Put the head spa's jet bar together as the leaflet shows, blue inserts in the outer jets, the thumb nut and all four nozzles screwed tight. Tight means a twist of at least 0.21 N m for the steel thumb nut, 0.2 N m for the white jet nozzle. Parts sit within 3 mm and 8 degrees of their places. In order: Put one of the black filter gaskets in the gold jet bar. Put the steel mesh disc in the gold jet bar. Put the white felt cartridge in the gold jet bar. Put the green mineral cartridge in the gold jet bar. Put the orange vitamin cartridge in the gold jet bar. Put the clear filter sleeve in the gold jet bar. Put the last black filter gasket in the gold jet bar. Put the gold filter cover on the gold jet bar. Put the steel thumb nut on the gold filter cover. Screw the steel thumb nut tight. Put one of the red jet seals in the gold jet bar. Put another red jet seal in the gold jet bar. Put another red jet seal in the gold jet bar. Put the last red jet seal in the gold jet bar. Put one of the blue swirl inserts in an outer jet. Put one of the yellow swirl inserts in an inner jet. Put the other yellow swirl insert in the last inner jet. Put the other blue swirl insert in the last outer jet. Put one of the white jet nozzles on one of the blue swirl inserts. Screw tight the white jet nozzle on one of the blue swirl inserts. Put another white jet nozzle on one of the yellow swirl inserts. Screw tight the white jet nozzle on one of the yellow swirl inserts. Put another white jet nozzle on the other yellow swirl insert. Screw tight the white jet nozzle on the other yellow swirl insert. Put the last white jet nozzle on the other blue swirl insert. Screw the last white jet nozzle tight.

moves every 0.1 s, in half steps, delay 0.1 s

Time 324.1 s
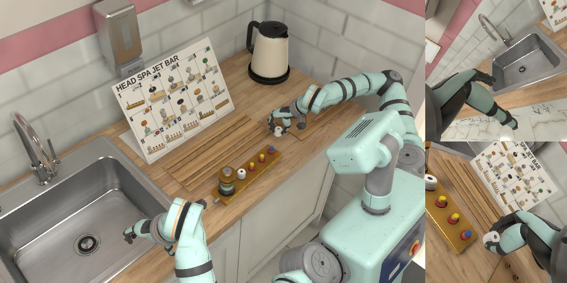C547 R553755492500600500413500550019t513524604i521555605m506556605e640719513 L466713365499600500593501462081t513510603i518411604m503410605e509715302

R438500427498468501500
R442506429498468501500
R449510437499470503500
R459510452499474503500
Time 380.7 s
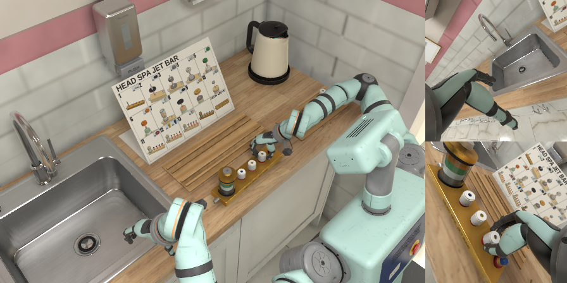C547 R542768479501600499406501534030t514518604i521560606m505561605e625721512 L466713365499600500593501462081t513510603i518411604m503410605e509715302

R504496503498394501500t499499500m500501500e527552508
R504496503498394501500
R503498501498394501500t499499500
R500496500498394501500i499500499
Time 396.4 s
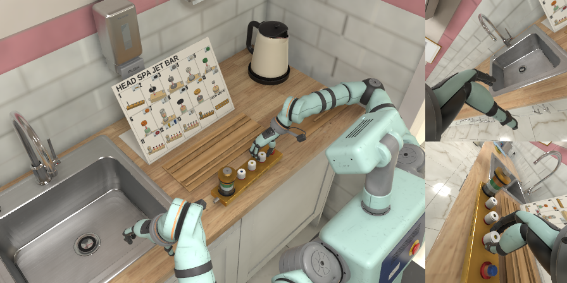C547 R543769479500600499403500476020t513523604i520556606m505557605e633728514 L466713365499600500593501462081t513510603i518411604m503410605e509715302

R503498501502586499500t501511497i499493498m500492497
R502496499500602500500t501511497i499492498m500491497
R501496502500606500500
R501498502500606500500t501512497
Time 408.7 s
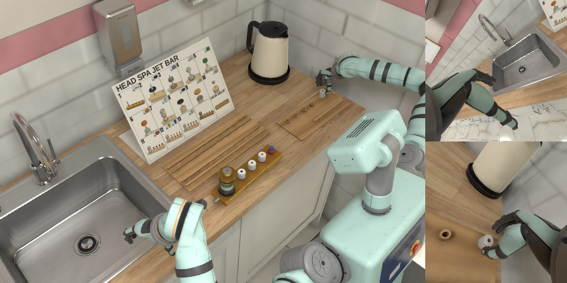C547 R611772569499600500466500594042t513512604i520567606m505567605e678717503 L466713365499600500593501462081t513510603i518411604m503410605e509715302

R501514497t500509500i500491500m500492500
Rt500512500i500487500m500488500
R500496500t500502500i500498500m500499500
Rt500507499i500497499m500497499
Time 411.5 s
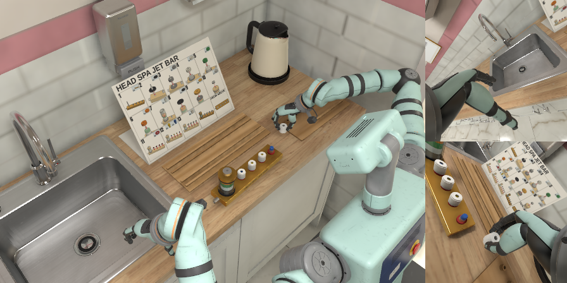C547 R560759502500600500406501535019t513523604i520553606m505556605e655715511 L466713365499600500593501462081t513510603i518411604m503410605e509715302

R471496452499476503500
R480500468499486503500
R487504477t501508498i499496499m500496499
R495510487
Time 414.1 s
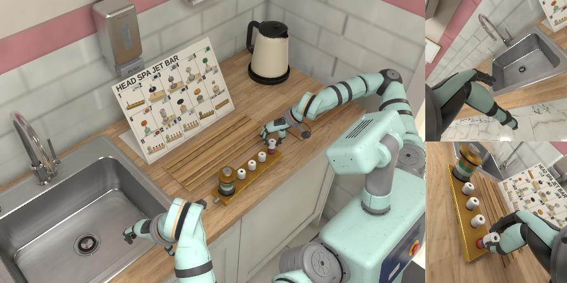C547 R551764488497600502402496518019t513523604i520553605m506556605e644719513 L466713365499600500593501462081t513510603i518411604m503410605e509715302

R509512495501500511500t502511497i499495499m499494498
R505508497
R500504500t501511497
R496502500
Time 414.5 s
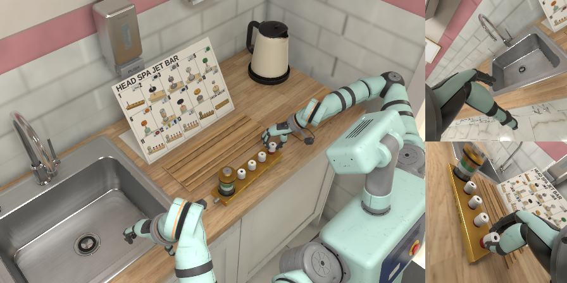C547 R552766488491600503402490518019t514523604i520554605m505556605e646721513 L466713365499600500593501462081t513510603i518411604m503410605e509715302

R496500500499500494500
R498498501499500489500
R498500501498500488500t501514496i499494498
R500502500498500488500t501515496m500494498
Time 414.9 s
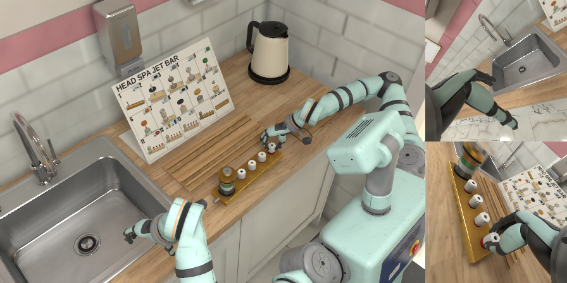C547 R551767488496600502402496518019t514523604i520553605m505555605e643720513 L466713365499600500593502462081t513510603i518411604m503410605e509715302

R500502500498500492500
hold
R502498499t500515496
hold
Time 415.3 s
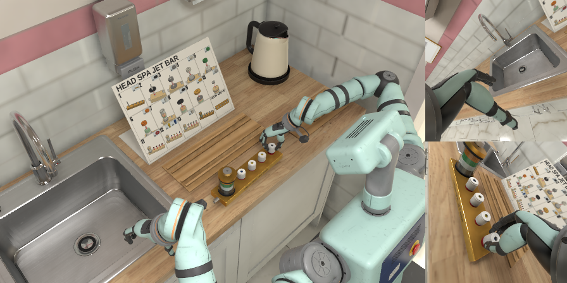C547 R551768488501600501402501518018t514523604i520552605m505555605e642720513 L466713365499600500593501462081t513510603i518411604m503410605e509715302

hold
R500500500500534500500
R500502500500570500500t499514496i499496499
R500500500502582499500
R500500500502582499500
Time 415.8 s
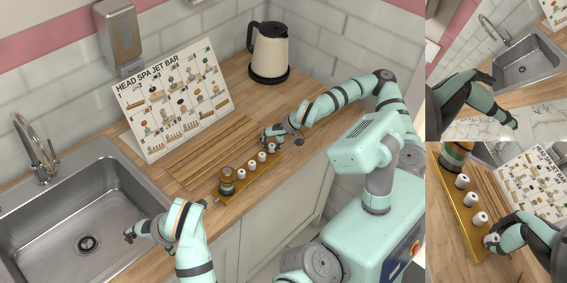C547 R551768488502600500413501550018t512523604i520552605m505555605e634715512 L466713365499600500593502462081t513510603i518411604m503410605e509715302

R501500502500582500500
R502498503500582500500t503514496
R502500503502582499500
R504500503503578501500t502511497m500495498
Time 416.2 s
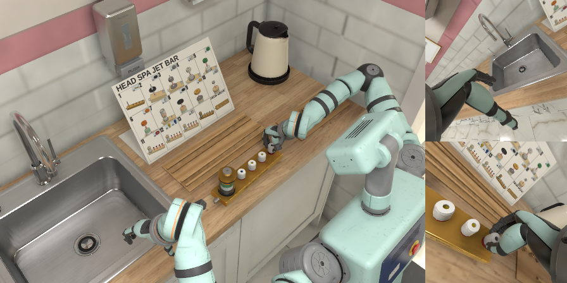C547 R550768488502600499452502587018t511523604i520552605m505555605e623708508 L466713365499600500593501462081t513510603i518411604m503410605e509715302

R505498502504548503500t500504499i500499499m500498499
R507498501502508503500t499499500i500501500m500501500
R507498501499460503500t499498500i500501500m500501500
R506498499498420501500t500498500i500502500m500502500
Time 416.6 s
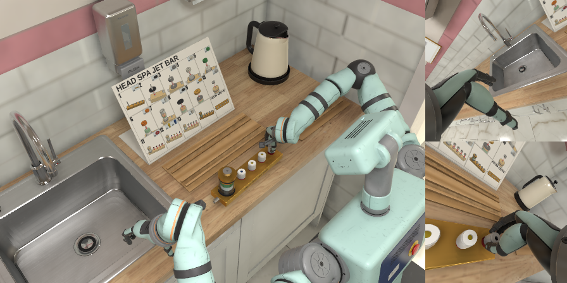C547 R550768489500600500484500599020t512523604i520553605m505557605e616701503 L466713365499600500593501462081t513510603i518411604m503410605e509715302

R506498499500402500500t499498500i500502500m500502500
R504498500501398502500t500495500i500507500m500505500
R503496501499398503500i499508500m500505500
R503496501498398501500t501497500i500506500m500503500
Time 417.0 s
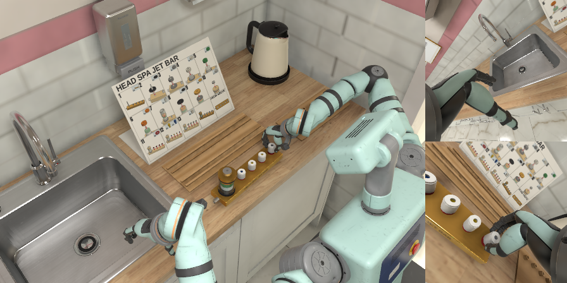C547 R551768488500600499425501567026t511520604i520557605m505560605e632714512 L466713365499600500593501462081t513510603i518411604m503410605e509715302

R503498501499398503500i500502500
R501498502499398503500
R502496503499398503500
R502496503498398501500
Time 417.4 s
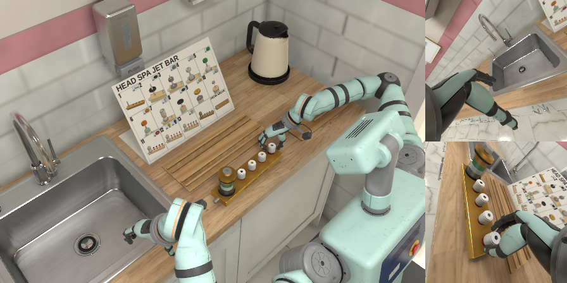C547 R551768488501600500400501495033t512517604i520562605m505563605e644722514 L466713365499600501593501462081t513510603i518411604m503410605e509715302

R501496502498398501500
R502496499498398501500
R503496498498398501500
R502496499498406501500t500503500i500497500m501498500
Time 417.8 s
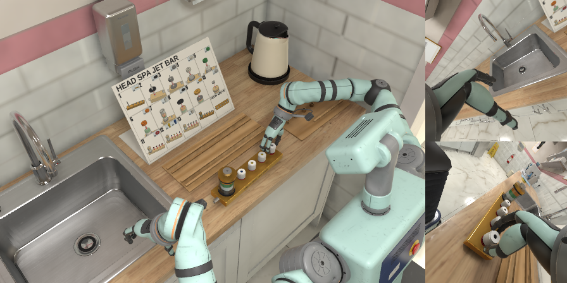C547 R551768489501600500432501427033t512517604i520562605m505563605e637730514 L466713365499600500593501462081t513510603i518411604m503410605e509715302

R502496499498440501500t500505500i500495500m501496500
Ri500495500
Rt500504500i500495500m500495500
Rt500501500i500495500m500496500
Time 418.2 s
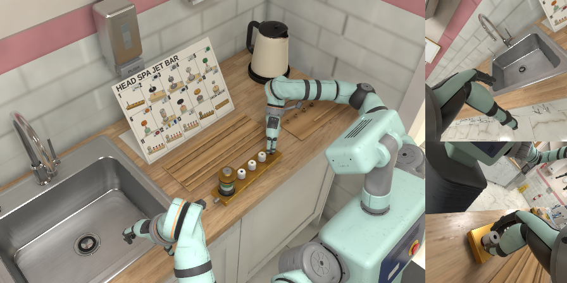C547 R551768489501600499472499404026t512520604i520558605m506559605e627732513 L466713365499600500593501462081t513510603i518411604m503410605e509715302

Rt501499500i500499500m500498500
Rt501504499i499499499
R502498499500506500500t501509498i499497499m499498499
R502498499500542500500t501513497i499494498m499496498
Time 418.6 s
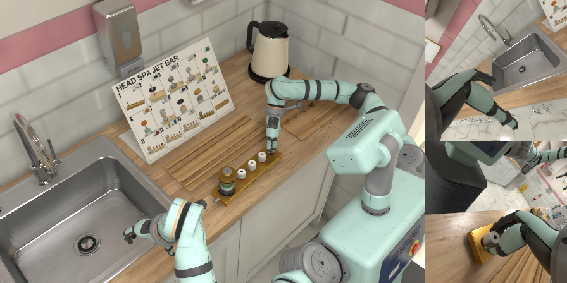C547 R551768489501600499471500404023t512521604i520556605m506556605e627732513 L466713365499600500593501462081t513510603i518411604m503410605e509715302

R504498500500582500500e564484508
R504496500501598502500t502513497i499493499m500495499
R503496498501600502500t503513497m500495499
R501498497501600502500i499492498m500494498
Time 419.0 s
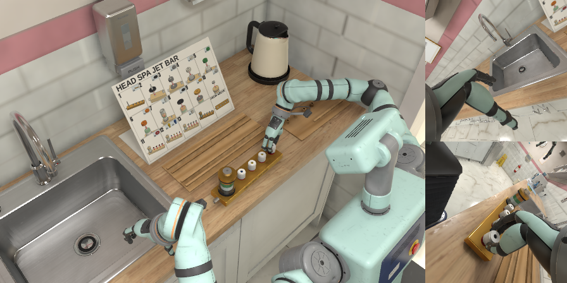C547 R551768489501600500428501431019t511523604i520555605m505555604e638729514 L466713365499600500593501462081t513510603i518411604m503410605e509715302

R501500497500600500500
R501498497498600501500t503514496
R501498497501602502500
R501498497501602502500
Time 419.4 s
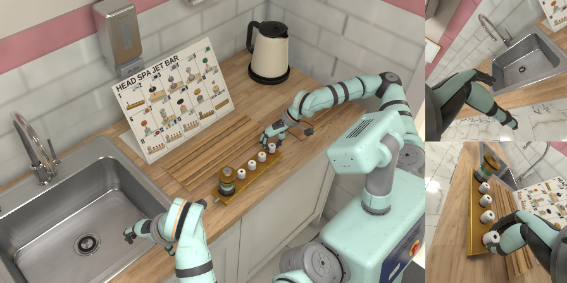C547 R551768489501600499401501510019t511523604i520554605m505554604e643718513 L466713365499600500593501462081t513510603i518411604m503410605e509715302

R501498497501602502500
R501498497500602500500
R499498498502600499500
R499498498503602498500
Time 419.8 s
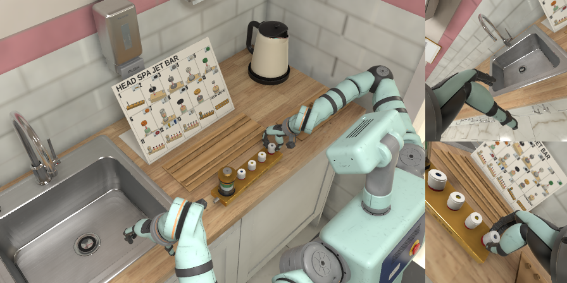C547 R551768489499600498429501571019t510523604i520554605m505555604e632712511 L466713365499600500593501462081t513510603i518411604m503410605e509715302

R501498497503596498500t504510498i499495499m500496499
R501496497503558498500t502503500i500498500m500499500
R499496498502512499500t500499500i500501500m500501500
R502498499500460500500t500499500
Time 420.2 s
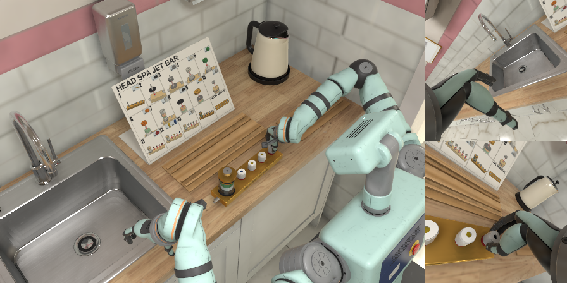C547 R551768489499600500485500599020t510523604i520555605m505555605e616700503 L466713365499600500593501462081t513510603i518411604m503410605e509715302

R502498499500420500500t501498500i500502500m500501500
R502498499500402500500t501497500i500502500m500502500
R503498498500400500500t501495500i500505500m500504500
R504498500500400500500t501496500m501505500
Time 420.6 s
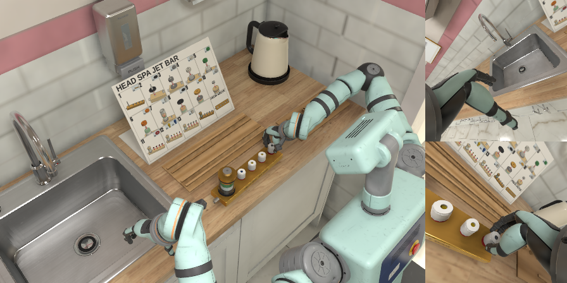C547 R551768488500600499439501580024t510521604i520557605m505558605e628710510 L466713365499600500593501462081t513510603i518411604m503410605e509715302

R504496500501398502500t502497500m501503500
R503496501499398503500
R502498503498398501500
R502498503498398501500
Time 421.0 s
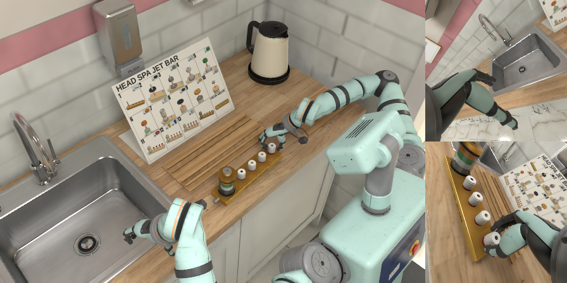C547 R551768488501600500401501514032t512517604i520561605m506562605e643720513 L466713365499600501593501462081t513510603i518411604m503410605e509715302

R503498501498400501500
R503498501498400501500i500501500
R502498499497398499500
R502496499497398499500
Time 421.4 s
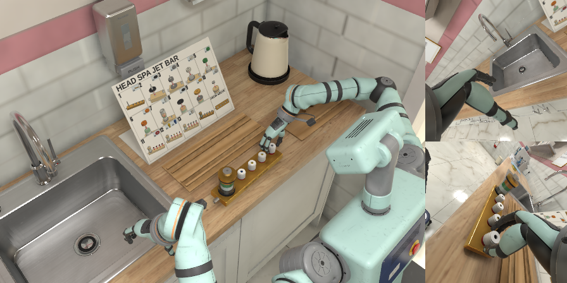C547 R552768489501600500425501434033t512516604i520562605m506562605e637730514 L466713365499600500593501462081t513510603i518411604m503410605e509715302

R502496499497404499500t500502500i500497500m500498500
R502498499500440500500t500505500i500495500m500496500
R501498497500478500500i500495500m500496500
Rt500504500i500494500m500496500
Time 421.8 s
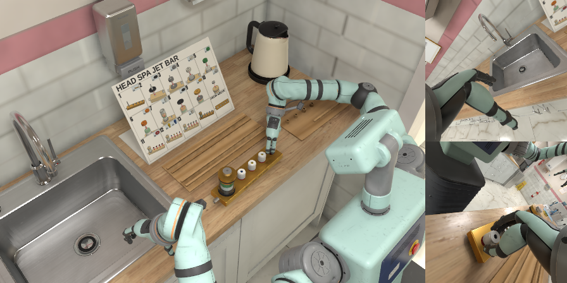C547 R551768489500600500470500405029t513518604i520560605m506560605e628732513 L466713365499600500593501462081t513510603i518411604m503410605e509715302

R504498500t500503500m500496500
Rt500503500m500496500
Rt501503499i499497499m500499499
R503498501502506499500t501509498i499495499m499497499
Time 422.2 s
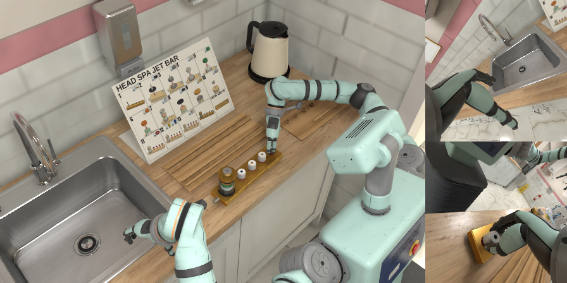C547 R551768489501600499472500404022t512522604i521555606m506556605e627732513 L466713365499600500593501462081t513510603i518411604m503410605e509715302

R504498500502542499500t502514496i498493498m499495498
R504498500500582500500
R504498500498598501500t502514496i499491497m500494498e569476505
R502498499501602502500
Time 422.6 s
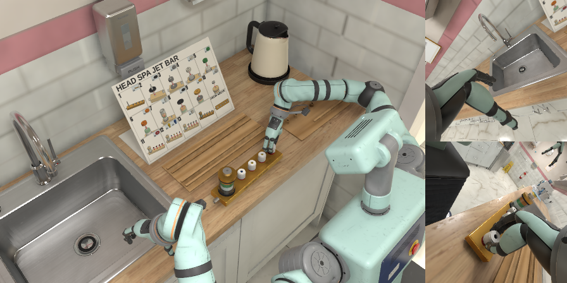C547 R551769489502600500435501424019t512524604i520555605m505555604e634731514 L466713365499600500593501462081t513510603i518411604m503410605e509715302

R502498499501602502500t502513497
R502498499499600503500
R501498497499600503500
R501498497500602500500
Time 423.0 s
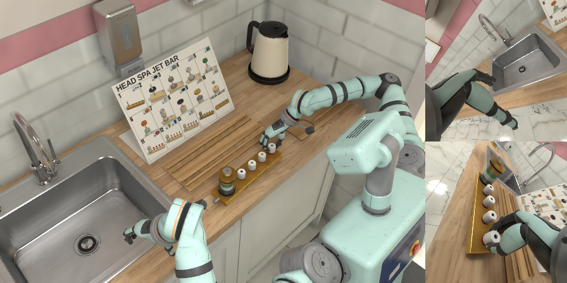C547 R551769489501600499400501491019t511523604i521554605m505555604e644722514 L466713365499600500593501462081t513510603i518411604m503410605e509715302

R499498498500602500500
R499496498501602502500t505514496i498492498
R499496498501602502500
R499498498503600501500
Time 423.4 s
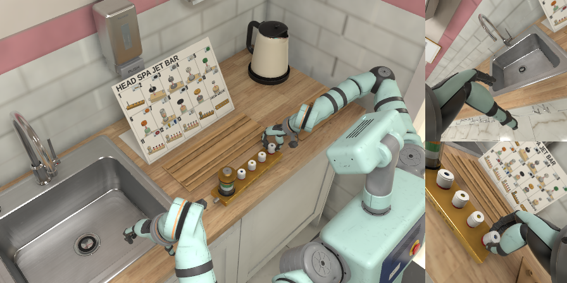C547 R551769489500600498423501564019t511523604i521554605m505554604e636714512 L466713365499600500593501462081t513510603i518411604m503410605e509715302

R499498498502602499500
R499498498502596499500t504511497i499494498m500497499
R500496500503558498500t501504500i500498500m500499500
R500496500503512498500t500499500i500501500m500501500
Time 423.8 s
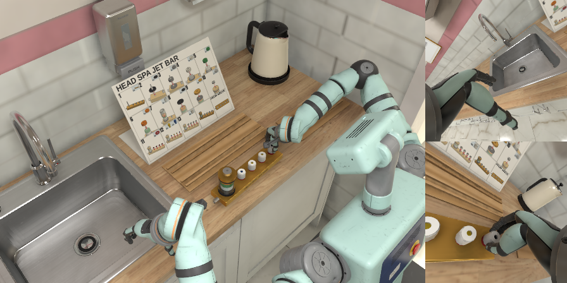C547 R551769489499600499483501598019t510523604i520554605m505555604e618702504 L466713365499600500593501462081t513510603i518411604m503410605e509715302

R502496499502460499500t501499500i500501500m500501500
R503496498500420500500t501498500i500502500m500502500
R503496498498404501500t501498500i500502500m500502500
R504496500498400501500t501495500i500506500m500505500
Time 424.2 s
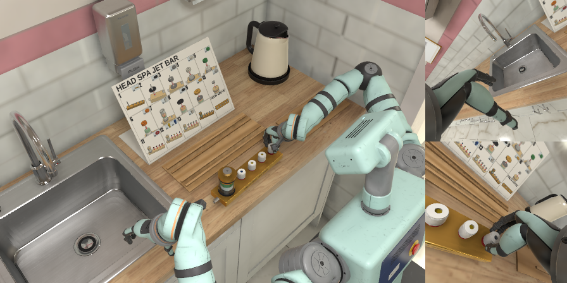C547 R551769489500600499448501585024t510520604i521556605m505557605e623706507 L466713365499600500593501462081t513510603i518411604m503410605e509715302

R503498501501398502500t501496500
R502498499501398502500t501497500
R503498501498398501500t501499500
R503496501498400501500t501500500
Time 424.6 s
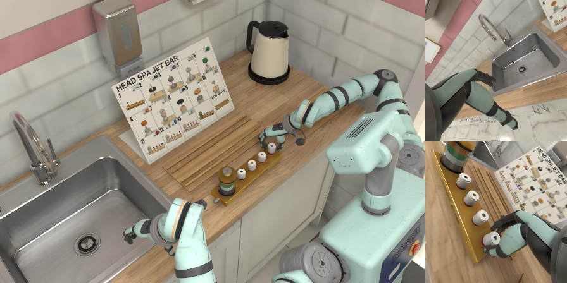C547 R551768488501600500403501524032t511517604i521561605m505562605e640718513 L466713365499600501593501462081t513510603i518411604m503410605e509715302

R503496501498400501500
R502498499498398501500
R502498499496398500500
R502496499497400499500
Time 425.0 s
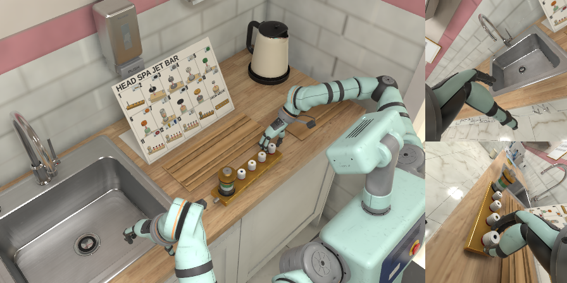C547 R551768489501600500419501441033t512517604i521562605m505562605e640727514 L466713365499600500593502462081t513510603i518411604m503410605e509715302

R503496498497400499500
R503498496497404499500t501503500i499497500m501498500
R501498497500440500500t500505500i499495500m501496500
R501498497500478500500i500495500m500496500
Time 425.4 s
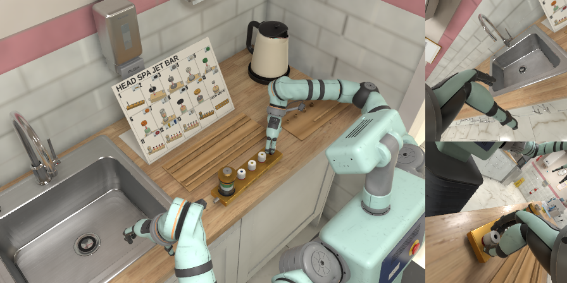C547 R551768489500600500468500405030t512518604i520560605m505561605e630732514 L466713365499600500593501462081t513510603i518411604m503410605e509715302

Rt500504500i500495500m500495500
Rt500504500i500496500m500496500
Rt500499500i500499500m500498500
Rt501505499i500497499m500499499
R503498501500508500500t501511497i499494498m500496498
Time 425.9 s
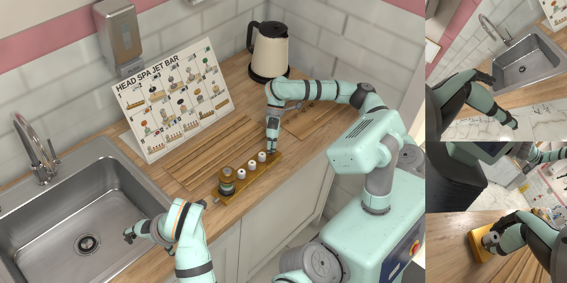C547 R551768489500600500472500404022t512521605i520556606m506556605e627732513 L466713365499600500593501462081t513510603i518411604m503410605e509715302

R503498501500544500500t502515496i499493498m500495498
R502498499500582500500i499493498e561484507
R503496498500598500500i499492498m499495499
R503496498500600500500
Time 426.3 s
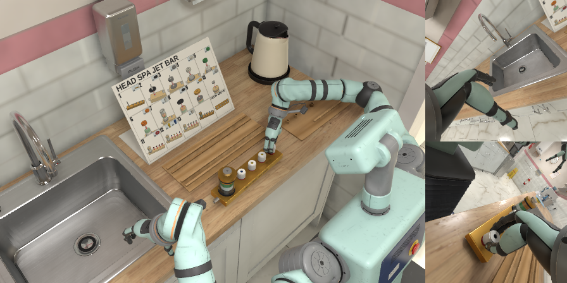C547 R551769489501600500442501418019t512523604i520555605m506555604e634730514 L466713365499600500593501462081t513510603i518411604m503410605e509715302

R501496497500600500500
R501496497499602503500t504513496
R501496497499602503500
R501496497501600502500
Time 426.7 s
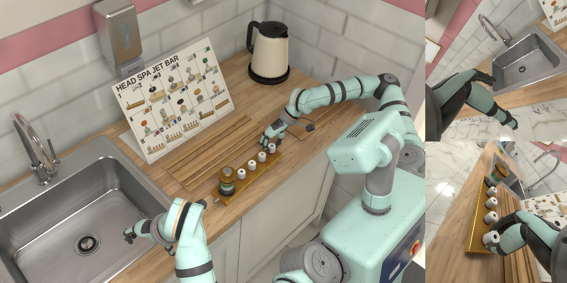C547 R551769489501600499402501482019t511523604i520555605m505554605e644721513 L466713365499600500593501462081t513510603i518411604m503410605e509715302

R501496497501600502500
R499496498500602500500
R498496497502602499500
R498496497503602501500
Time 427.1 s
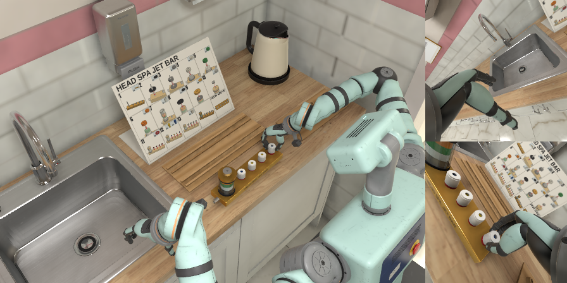C547 R551769489500600498417501556018t511523604i520555605m505554605e636714512 L466713365499600500593501462081t513510603i518411604m503410605e509715302

R496496497503602501500
R499496498503594498500t504511498i499494499m500497499
R499496498503558498500t502504500i500498500m500499500
R499496498502512499500t501499500i500501500m500501500
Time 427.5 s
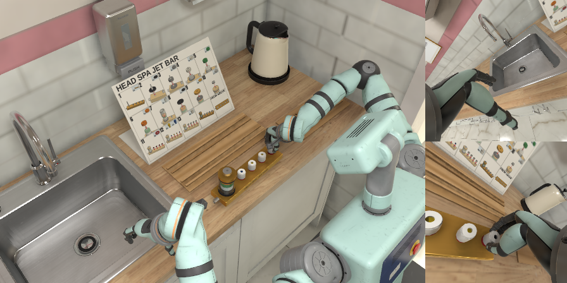C547 R551769489499600499478501597019t510523604i520554605m505554605e618702504 L466713365498600500593502462081t513510603i518411604m503410605e509715302

R500496500500460500500t501499500i500501500
R502496499500420500500t501498500i500502500m500501500
R504496500500404500500t501498500i500503500m500502500
R504498500500400500500t501495500i500506500m500504500
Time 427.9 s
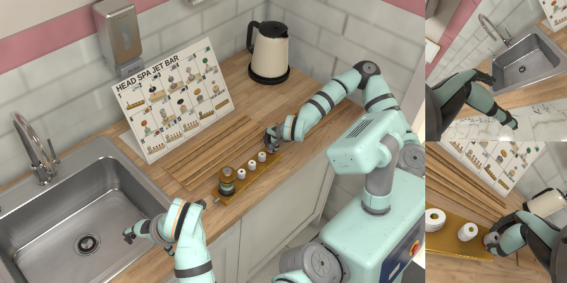C547 R551769488500600499456501590023t510521604i521556606m504557605e623706507 L466713365499600500593501462081t513510603i518411604m503410605e509715302

R503498498501398502500t502495500m501505500
R503498501499398503500
R504498503498398501500t501499500
R503498501498398501500
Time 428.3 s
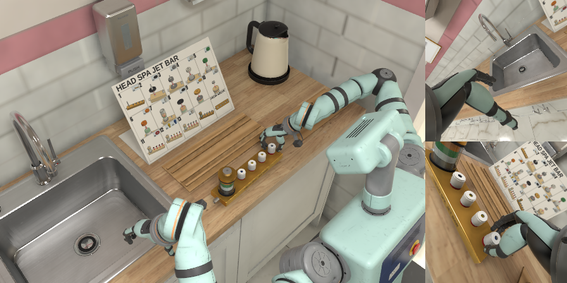C547 R551769488501600500406501533032t512516604i521562606m505561605e640718513 L466713365499600501593501462081t513510603i518411604m503410605e509715302

R503496501498400501500
R503496501498400501500
R502496499498398501500
R502498499497398499500
